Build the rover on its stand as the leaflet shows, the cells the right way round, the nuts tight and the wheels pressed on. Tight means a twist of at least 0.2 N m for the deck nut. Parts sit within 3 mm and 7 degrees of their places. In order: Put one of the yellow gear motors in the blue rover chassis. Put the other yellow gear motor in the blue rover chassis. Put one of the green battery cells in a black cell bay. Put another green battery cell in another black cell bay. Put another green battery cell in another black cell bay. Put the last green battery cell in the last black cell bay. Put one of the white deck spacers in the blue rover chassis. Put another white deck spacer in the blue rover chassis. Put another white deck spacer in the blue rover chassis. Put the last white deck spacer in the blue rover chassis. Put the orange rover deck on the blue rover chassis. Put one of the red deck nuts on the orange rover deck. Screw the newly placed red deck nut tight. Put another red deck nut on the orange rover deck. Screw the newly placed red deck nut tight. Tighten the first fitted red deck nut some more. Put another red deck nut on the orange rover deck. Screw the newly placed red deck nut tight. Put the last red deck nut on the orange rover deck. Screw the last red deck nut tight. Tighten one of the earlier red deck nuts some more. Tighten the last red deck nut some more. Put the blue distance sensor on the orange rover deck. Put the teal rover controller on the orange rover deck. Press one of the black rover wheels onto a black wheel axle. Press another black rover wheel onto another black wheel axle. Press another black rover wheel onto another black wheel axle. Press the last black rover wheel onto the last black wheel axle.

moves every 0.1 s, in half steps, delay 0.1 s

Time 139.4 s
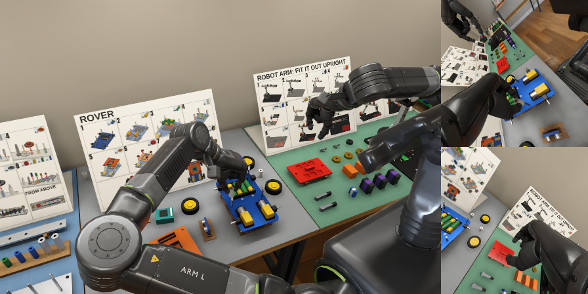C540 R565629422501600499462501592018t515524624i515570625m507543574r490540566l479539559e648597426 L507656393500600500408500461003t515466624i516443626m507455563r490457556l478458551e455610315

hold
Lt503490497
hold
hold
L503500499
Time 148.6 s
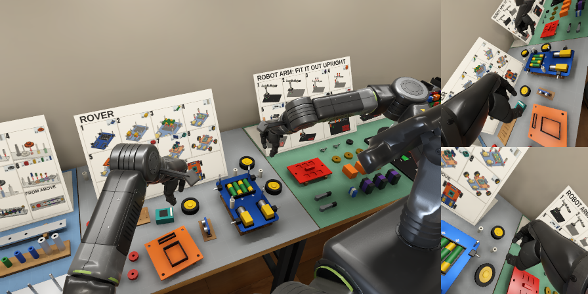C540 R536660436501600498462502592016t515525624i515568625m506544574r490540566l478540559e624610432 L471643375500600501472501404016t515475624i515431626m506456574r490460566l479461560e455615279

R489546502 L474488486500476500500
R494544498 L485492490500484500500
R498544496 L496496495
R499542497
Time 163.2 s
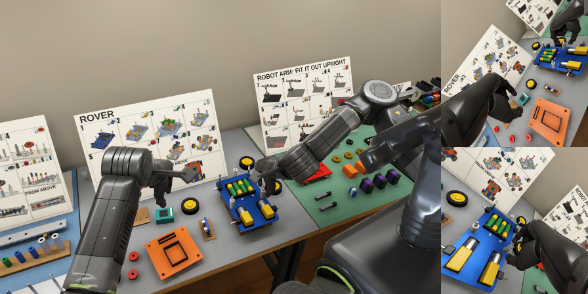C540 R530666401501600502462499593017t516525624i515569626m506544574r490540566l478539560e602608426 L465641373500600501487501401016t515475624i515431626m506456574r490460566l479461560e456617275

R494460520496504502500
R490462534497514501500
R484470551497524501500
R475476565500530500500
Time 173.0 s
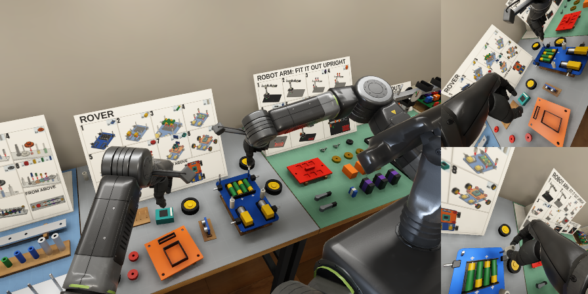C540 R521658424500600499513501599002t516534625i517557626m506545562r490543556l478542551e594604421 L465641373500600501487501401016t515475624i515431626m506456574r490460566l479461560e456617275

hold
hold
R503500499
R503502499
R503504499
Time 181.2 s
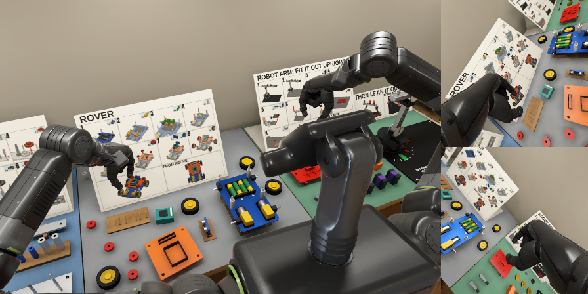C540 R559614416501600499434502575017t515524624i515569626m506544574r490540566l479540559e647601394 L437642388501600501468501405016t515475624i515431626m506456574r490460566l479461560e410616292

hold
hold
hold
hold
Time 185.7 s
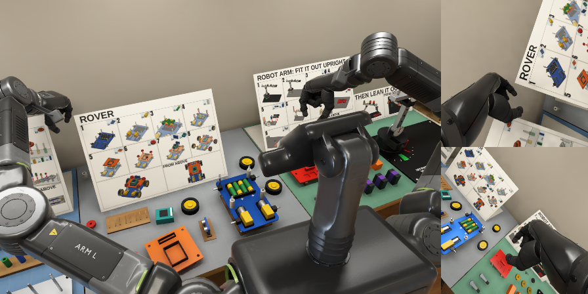C540 R559614416501600499435502576017t515524624i515569626m506544574r490540566l479540559e645602394 L384629430479595524468516407016t515475624i515431626m506456574r490460566l479461560e415608329

L499518519
L499516519501502503500
L499516519
L498516516
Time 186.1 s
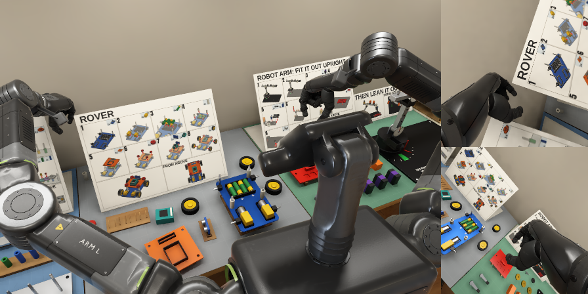C540 R559614416501600499435502576017t515524624i515569626m506544574r490540566l479540559e645602394 L383633434478594524467516407016t515475624i515431626m506456574r490460566l479461560e416610333

L498516512
L497512507502500501500
L499506504
L499502502
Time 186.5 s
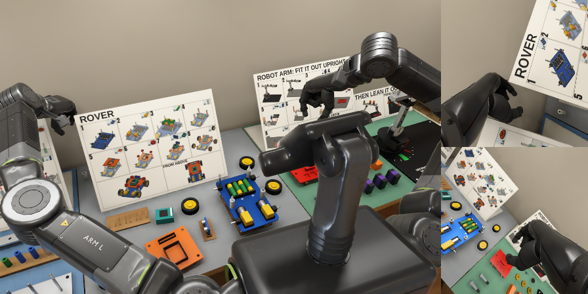C540 R559614416501600499435502576017t515524624i515569626m506544574r490540566l479540559e645602394 L383637437478594525466516407016t515475624i515431626m506456574r490460566l479461560e417612336

hold
hold
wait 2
L503500499499502502500
L502504501501502503500
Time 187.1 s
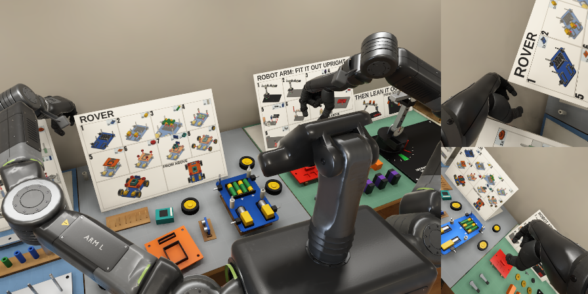C540 R559614416501600499435502576017t515524624i515569626m506544574r490540566l479540559e645602394 L382637437478594525466517407016t515475624i515431626m506456574r490460566l479461560e417612336

L501514503501502503500
L497520503503502503500
L497526503502502505500
L495526502503502508500e494508493
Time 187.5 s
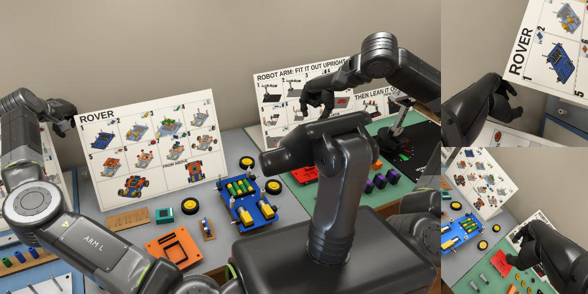C540 R559614416501600499435502576017t515524624i515569626m506544574r490540566l479540559e645602394 L382641438476594526465517408016t515475624i515431626m506456574r490460566l479461560e416613336

L497526501503502510500
L498526499504504512500
L500526500504504512500
L500528500501504513500
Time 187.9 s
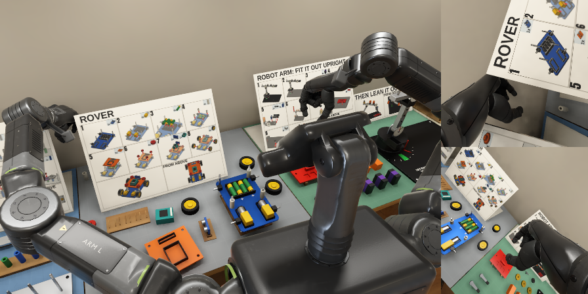C540 R559614416501600499435502576017t515524624i515569626m506544574r490540566l479540559e645602394 L381646439470591529462516409016t515475624i515431626m506456574r490460566l479461560e415615334

L501530498501506513500
L503530497501506513500
L501528496502506511500
L503526497500506511500
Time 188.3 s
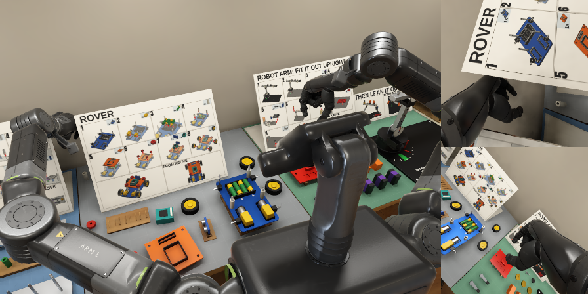C540 R559614416501600499435502576017t515524624i515569626m506544574r490540566l479540559e645602394 L381652439464588531457513411016t515475624i515431626m506456574r490460566l479461560e413618332

L503526497498506510500
L505526498499504508500
L504526495499504508500
L505528493500504506500e497506492
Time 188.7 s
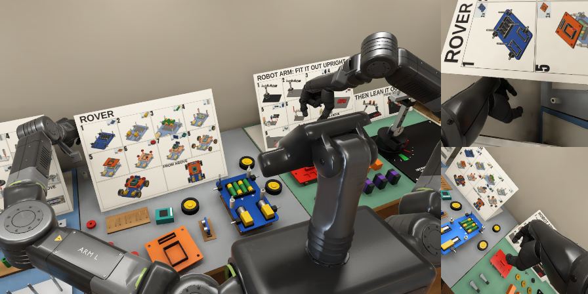C540 R559614416501600499435502576017t515524624i515569626m506544574r490540566l479540559e645602394 L381658438459586531453510412016t515475624i515431626m506456574r490460566l479461560e412620330

L507528494500506506500
L507528492500506506500
L508528490500504506500
L506524490500504504500
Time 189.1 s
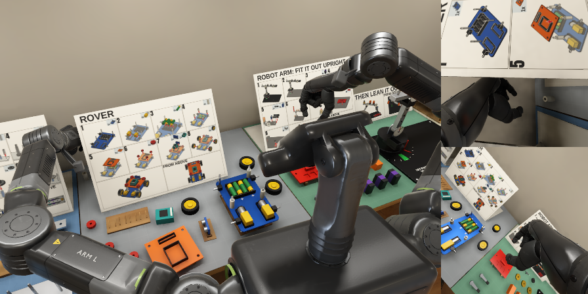C540 R559614416501600499435502576017t515524624i515569626m506544574r490540566l479540559e645602394 L381664437456584533450507414016t515475624i515431626m506456574r490460566l479461560e412622329

L505518493
L504512495501502503500
hold
L503500497499500502500
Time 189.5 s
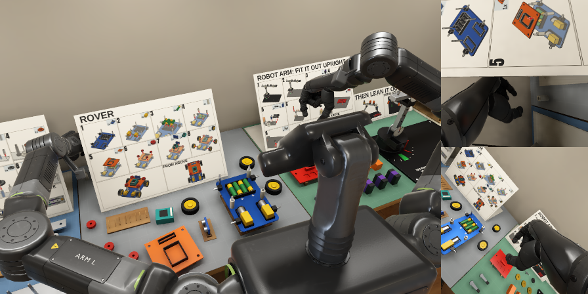C540 R559614416501600499435502576017t515524624i515569626m506544574r490540566l479540559e645602394 L382668436455583534448507415016t515475624i515431626m506456574r490460566l479461560e411624327

hold
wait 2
L503498497
L506502496500502500500
L507510494501502503500
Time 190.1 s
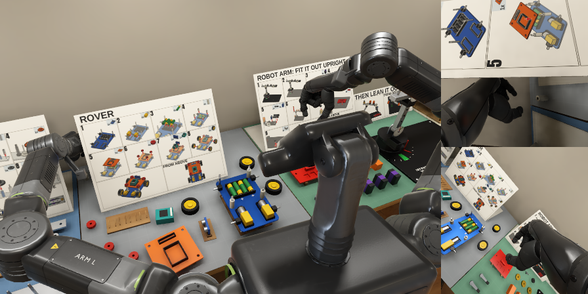C540 R559614416501600499435502576017t515524624i515569626m506544574r490540566l479540559e645602394 L382668436455583533448506415016t515475624i515431626m506456574r490460566l479461560e411624326

L507516492500504504500
L508522490500504504500
L507524492499504504500
L509524493499504504500
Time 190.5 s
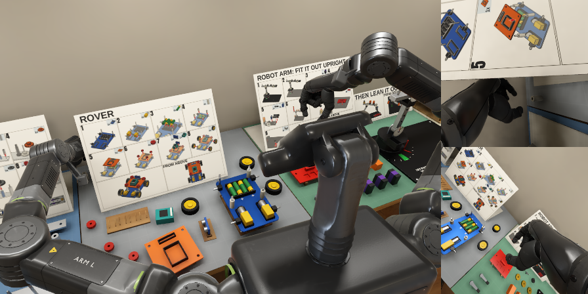C540 R559614416501600499435502576017t515524624i515569626m506544574r490540566l479540559e645602394 L383672435454582535446505416016t515475624i515431626m506456574r490460566l479461560e410625325

L508522495500504506500
L509520493e498500495
L507516492500504504500
L505512493
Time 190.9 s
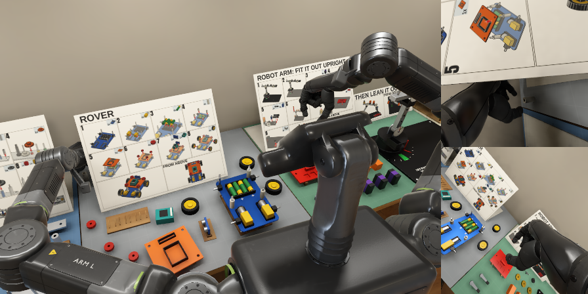C540 R559614416501600499435502576017t515524624i515569626m506544574r490540566l479540559e645602394 L385677434452580535444503417016t515475624i515431626m506456574r490460566l479461560e410626324

L504512495499502502500
L504514495499502502500
L504514495500502504500
L505512493
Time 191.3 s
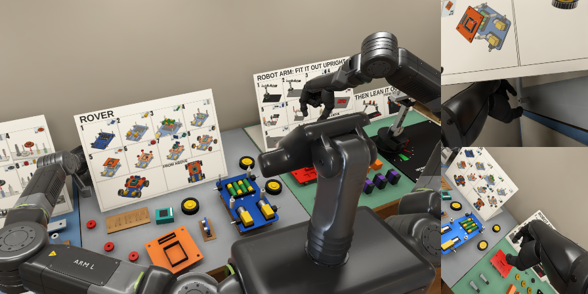C540 R559613416501600499435502576017t515524624i515569626m506544574r490540566l479540559e645603394 L385680433451580536442502418016t515475624i515431626m506456574r490460566l479461560e409627323

L507512494499502502500
L506506496499502502500
hold
L503498499
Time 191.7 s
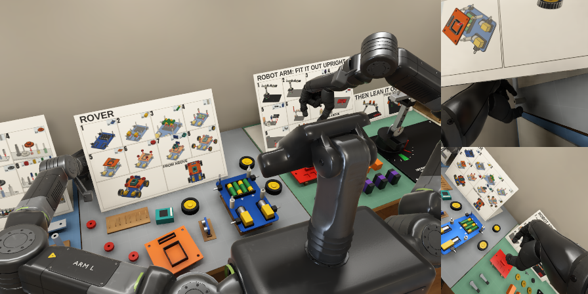C540 R559614416501600499435502576017t515524624i515569626m506544574r490540566l479540559e645603394 L386683432450579536442501419016t515475624i515431626m506456574r490460566l479461560e409628322

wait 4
Lt500495500i500506500
hold
Li500506500
Lt500496500i500506500
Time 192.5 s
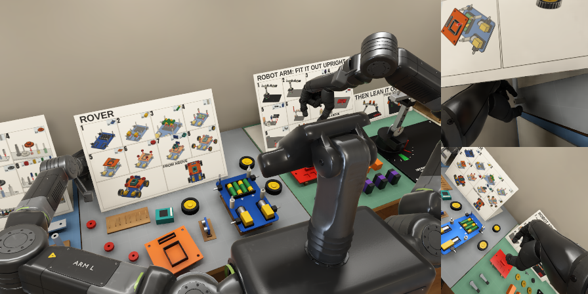C540 R559614416501600499435502576017t515524624i515569626m506544574r490540566l479540559e645603394 L386683432450579536442501419013t515473624i515434626m506456574r490460566l479461560e409628322

Lt500496500i501506500
Li501506500
Lt500496500i501507500
Lt500499500i500503499
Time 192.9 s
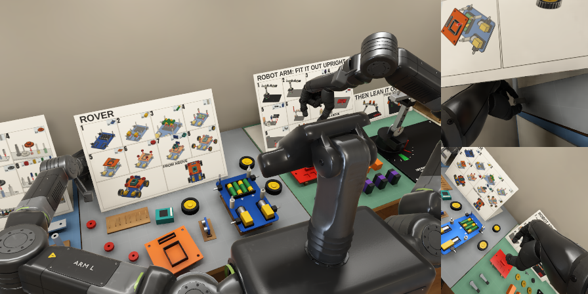C540 R559614416501600499435502576017t515524624i515569626m506544574r490540566l479540559e645603394 L386683432450579536442501419004t515468624i516441626m506456574r490460566l479461560e409628322

Lt501494498i501507497m500500499r500499499l500499499
Lt501491497i502509496m500500497r500500497l501500497
Li501508497
Lt500490497i501509497m500500497r500500497l501500497
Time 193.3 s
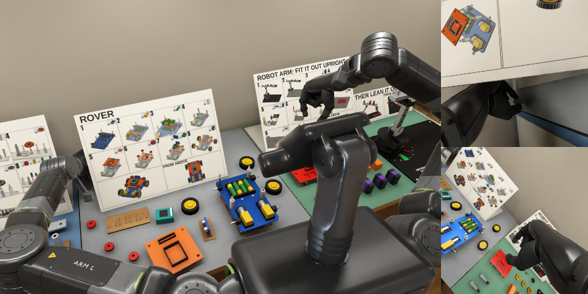C540 R559614416501600499435502576017t515524624i515569626m506544574r490540566l479540559e645603394 L386683432450579536442501419002t515467624i516444625m506456573r490460565l479461559e409628322

Lm500500497r500500497l501500497
Lt501491498m500500497r500500497
Lm500500497r500500497l500500498
Lm500500497r500500497l500500498
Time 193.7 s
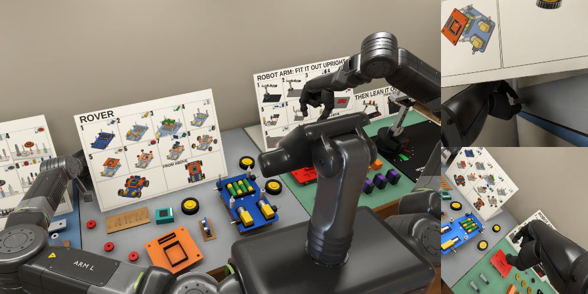C540 R559614416501600499435502576017t515524624i515569626m506544574r490540566l479540559e645603394 L386683432450579536442501419002t515467624i516443626m506456569r490460561l480461555e409628322

L502494501
L502492501m500500497r500499498l500499498
L502488501
L500484500
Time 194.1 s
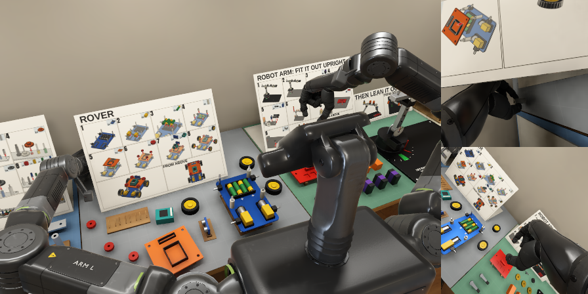C540 R559614416501600499435502576017t515524624i515569626m506544574r490540566l479540559e645603394 L386682433450579536442501419002t515467624i516443626m507456566r490460558l479461553e409628322

L496480500501498496500m500499498r499499499l500499499
L495476502500496494500
L495474502500494494500
L496470505500494496500r500499499l500499499
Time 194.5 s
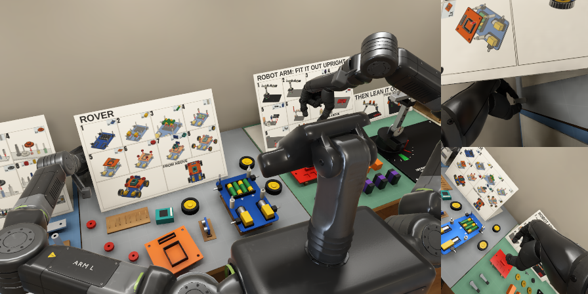C540 R559614416501600499435502576017t515524624i515569626m506544574r490540566l479540559e645603394 L385679433452580536443502418003t515467624i516443626m507455563r490459557l479459551e409627323

L493470506501496496500
L495470507501496496500
L494476504501498496500
L497482501
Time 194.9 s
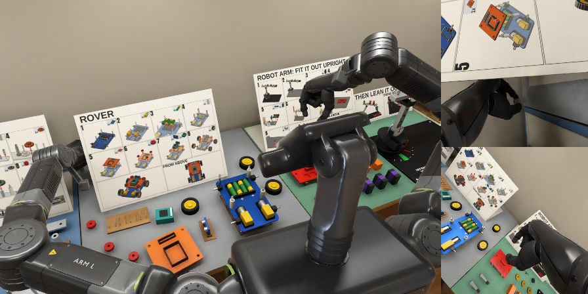C540 R559614416501600499435502576017t515524624i515569626m506544574r490540566l479540559e645603394 L384674434453581535445504416003t515467624i516443626m507455563r490458556l478458551e410626324

L500492500
L502494501500498500500
hold
hold
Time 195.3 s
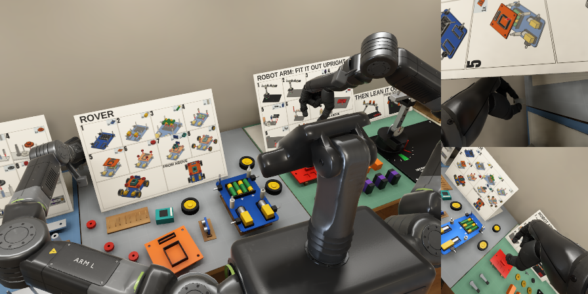C540 R559614416501600499435502576017t515524624i515569626m506544574r490540566l479540559e645603394 L383672435454582534446505416003t515467624i516443626m507455563r490458556l478458550e410625324

hold
L500494500
L499488502501498498500e503490508
L498478506
L495468507501496496500
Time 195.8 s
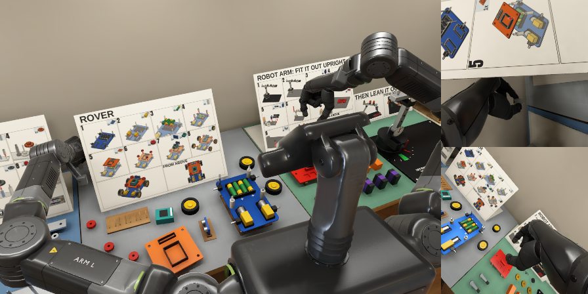C540 R559614416501600499435502576017t515524624i515569626m506544574r490540566l479540559e645602394 L383672435454582534447505416003t515467624i516443626m507455563r490458556l478458550e410625325

L493464506500496494500
L495460509501494492500
L496458509500494494500
L498458506500494494500
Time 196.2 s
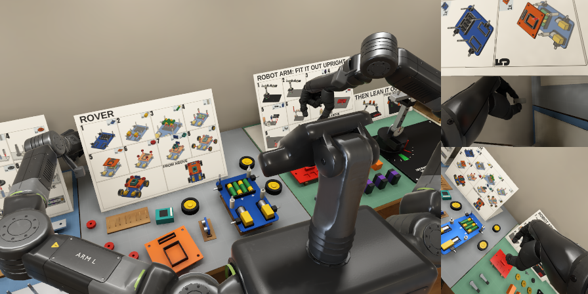C540 R559614416501600499435502576017t515524624i515569626m506544574r490540566l479540559e645602394 L381666437456584533449508414003t515467624i516443626m507455563r490458556l478458550e411623327

L497458503500494494500
L497458503501494492500
L497458503502494490500
L497460503501494487500
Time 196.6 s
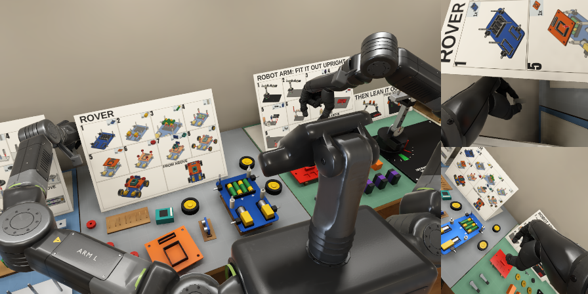C540 R559614416501600499435502576017t515524624i515569626m506544574r490540566l479540559e645602394 L381658438459586532453510412003t515467624i516443626m507455563r490458556l478458550e412620330

L499460502501492487500
L502458501501492487500
L503458499499494485500
L503458499498494484500
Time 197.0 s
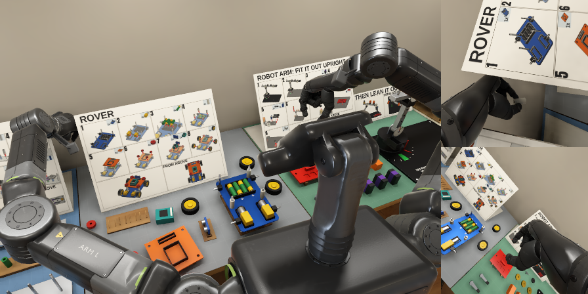C540 R559614416501600499435502576017t515524624i515569626m506544574r490540566l479540559e645602394 L380651439465589530459514410003t515467624i516443626m507455563r490458556l478458550e413618332

L504460500498494484500e513478522
L508458497497494486500
L509458493498496489500
L510458491497498492500
